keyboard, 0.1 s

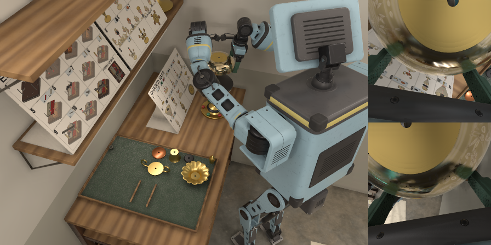R 241 941 1266, -15 99 -1, -5 0 100, 110. L 92 941 1257, 15 99 1, 6 0 -100, 110. Base. Camera 1274, -1 74 67, 100 1 0

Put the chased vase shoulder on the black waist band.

R> f1 x1 L> x1
